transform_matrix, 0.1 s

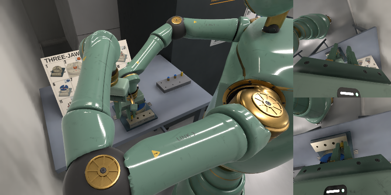R 446 89 74, 0 0 -100, 57 82 0, 12. L 400 263 277, -1 0 -100, 96 28 -1, 28. Base. Camera 136 562 685, 33 -67 -67, -90 -44 0
right matrix: -0.823 0.569 -0.001 0.446 0.569 0.823 -0.004 0.089 -0.002 -0.004 -1.000 0.074; gripper: 0.012
left matrix: -0.279 0.960 -0.013 0.400 0.960 0.279 -0.001 0.263 0.003 -0.012 -1.000 0.277; gripper: 0.028
base: 0.000 0.000 0.000

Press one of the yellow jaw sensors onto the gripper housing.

right matrix: -0.823 0.569 -0.001 0.446 0.569 0.822 -0.005 0.090 -0.002 -0.004 -1.000 0.070; gripper: 0.000
